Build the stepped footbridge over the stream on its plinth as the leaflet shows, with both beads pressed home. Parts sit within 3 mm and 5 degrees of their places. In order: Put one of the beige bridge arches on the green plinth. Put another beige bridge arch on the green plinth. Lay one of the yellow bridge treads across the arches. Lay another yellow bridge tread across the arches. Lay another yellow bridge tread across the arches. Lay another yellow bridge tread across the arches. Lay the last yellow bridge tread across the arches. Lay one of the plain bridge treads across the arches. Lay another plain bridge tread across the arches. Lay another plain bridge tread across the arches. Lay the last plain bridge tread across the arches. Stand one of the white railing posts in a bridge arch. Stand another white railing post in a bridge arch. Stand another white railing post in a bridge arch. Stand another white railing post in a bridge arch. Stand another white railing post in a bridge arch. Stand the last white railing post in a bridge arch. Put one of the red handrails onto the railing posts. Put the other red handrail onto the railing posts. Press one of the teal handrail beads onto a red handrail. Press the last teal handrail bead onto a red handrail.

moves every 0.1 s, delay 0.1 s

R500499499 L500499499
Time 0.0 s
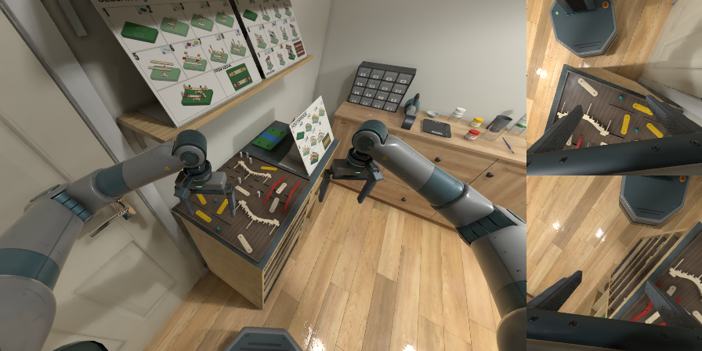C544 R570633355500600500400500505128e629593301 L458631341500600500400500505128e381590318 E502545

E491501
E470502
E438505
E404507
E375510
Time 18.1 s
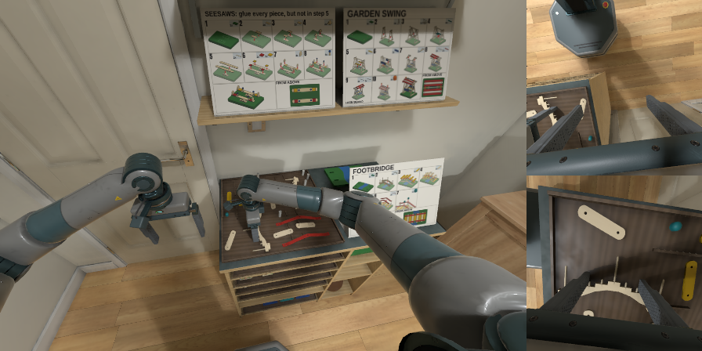C541 R491677364503600504486496599099e570607334 L435632329500600500401500483128e365591290 E490542

hold
hold
R500492500
R500484500
R500476500
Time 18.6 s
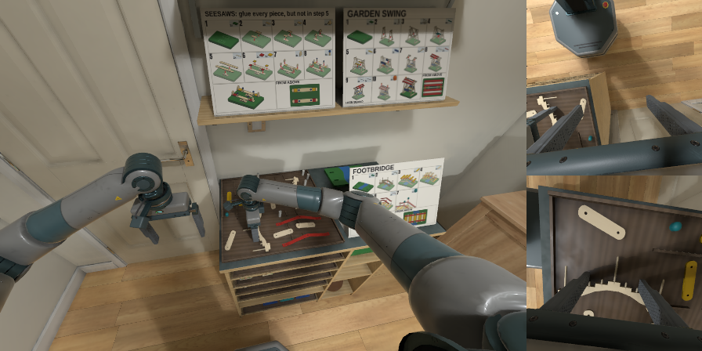C541 R491677364503600505486496599099e570607334 L435632329500600500401500483128e365591290 E490542

R501473499
R501474499
R502478499
R502486499
R501492499
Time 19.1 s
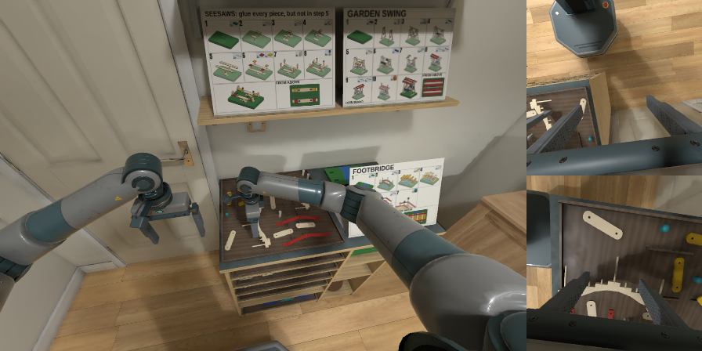C541 R491667364503600505486496599099e571603337 L435632329500600500401500483128e365591290 E490542

hold
hold
hold
R500497498500500502500 L503498499499497499497e500497501
R499495496499500504500 L506498499498494497490e499494502
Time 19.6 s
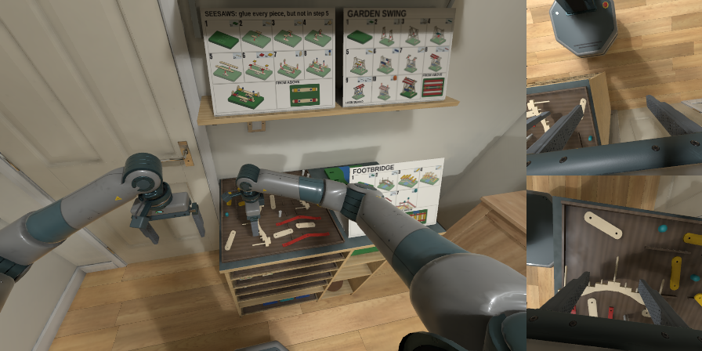C541 R491666364503600505486496599099e571602337 L435632329500600500401500483128e365591289 E490542

R499492494499500506500 L510497500497490495500e498489504
R498490492498500508500 L514496501496487493492e497486505
R497488490498499509500 L516495502495483492500e496483505
R497487489498499510500 L517494502494481491492e496484503
R497486488498499511500 L518494502493480490500
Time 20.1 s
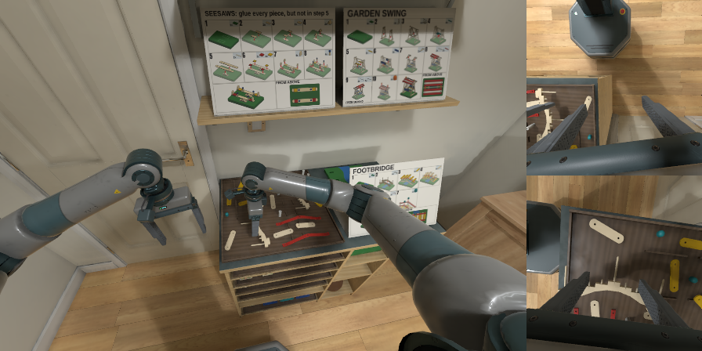C541 R490662362494600503486496599099e575602336 L440631330508600495406506467102e364586291 E490542

R498486488498499511500 L519494503493480490492
R498485488497499511500 L519494503493479490500
R497485488497499511500 L519494504493479490493
R497485488497500511500 L519494503493479490500
R496485487497499511500 L519494503494480490492
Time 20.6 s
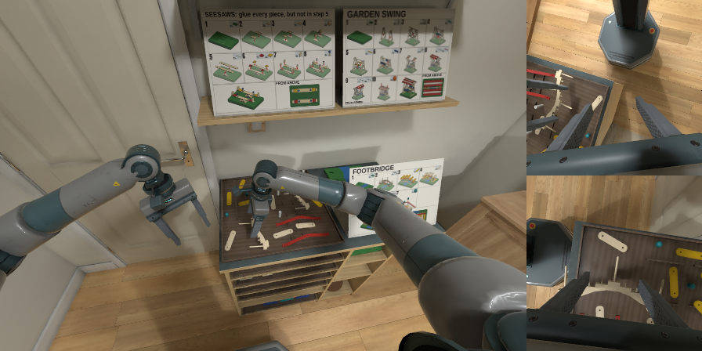C541 R489657357479598500485497599099e583604334 L447629331524597490420513441087e364586291 E490542

R497484488498499512500 L518494503494480490500
R497484487498499512500 L518494503494480490492
R498484488498500512500 L519495503493480490500
R497484488497499511500 L519494504493480490492
R497483489497499511500 L519494504493479490500
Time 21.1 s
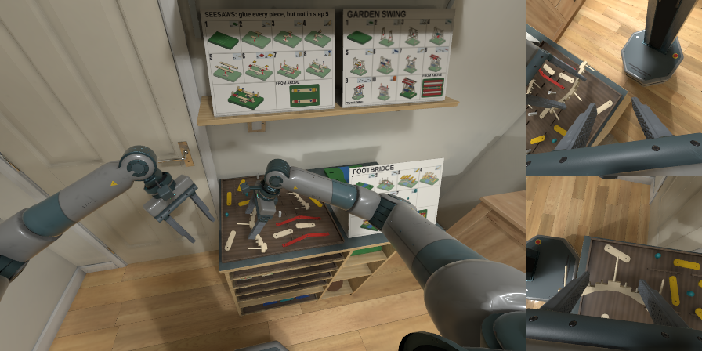C541 R487651353463593497485498599099e591605330 L454627333539591490442516420063e364589289 E490542

R497484489497499511500 L519494505494479490492
R497484488497499511500 L518494505494479490500
R497484488498499511500 L518494505494480490492
R497484487498499511500 L517494505493480490500
R497484487498500512500 L518494505493480490492
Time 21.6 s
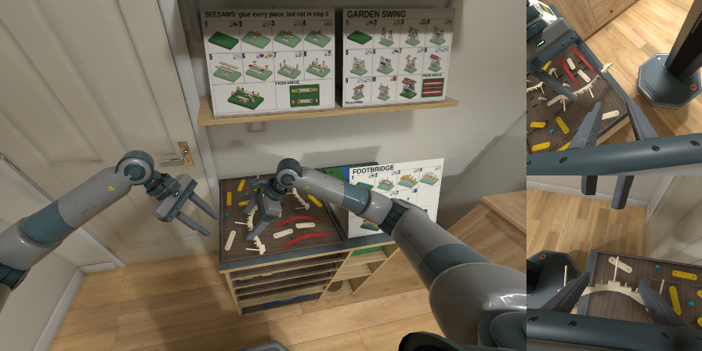C541 R486645349450586493484499599099e597607326 L461625335554584495470514406047e364594286 E490542

R498484488497500512500 L518493505493479490500
R498484488497499511500 L518493505494479490494e499509491
R498484488497499511500 L517493505494480490500
R498485489498499510500 L515493505495482491495
R499488490498500509500 L513494505495484492500
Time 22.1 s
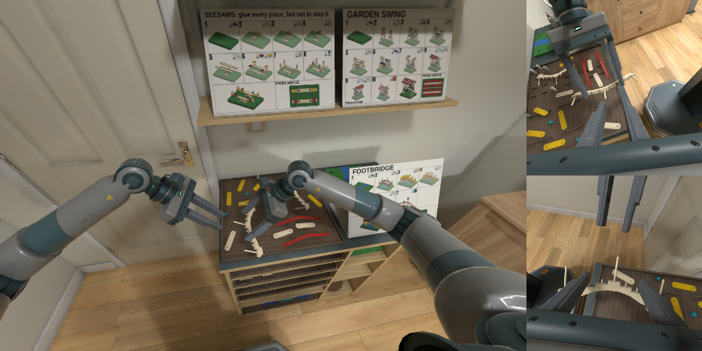C541 R485639344436576489483500599099e604610321 L469623338565576505502506400028e363598282 E490542

R499489492499500508500 L511495504496487493500
R500492493499500506500 L509496503497490494500
R500493494499499505500 L507497502498492496500
R500495496
L502498500499497499503
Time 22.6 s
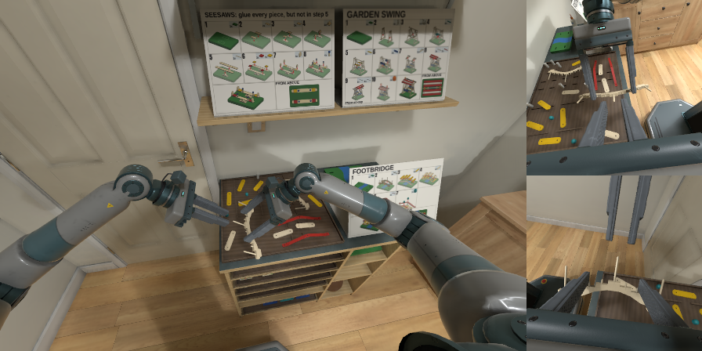C541 R484635341430570488483500598099e607611318 L472621339569571512517500401028e363601280 E490542

hold
hold
L500499499500500500495
hold
hold
